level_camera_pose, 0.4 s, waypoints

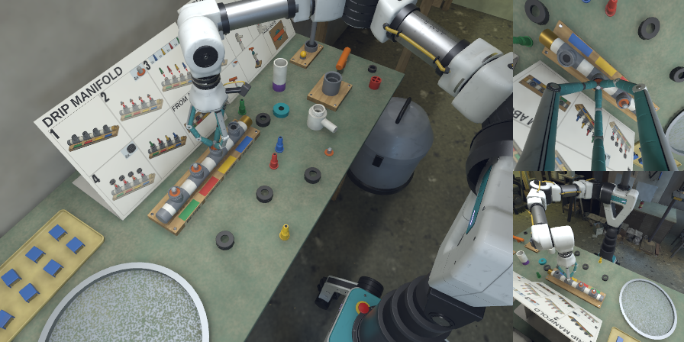R -102 734 600, 0 100 0, -38 0 -92, 8, tips 0 -11 198, 9 5 199, -9 5 199. Base. Camera 827, 1 82 57, 100 -1 0
R475684400500600500462500408008t500500500i500500500m500500500 B500500500

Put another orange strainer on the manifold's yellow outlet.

R475685400500600500479500402000t500509496i488492494m511492495
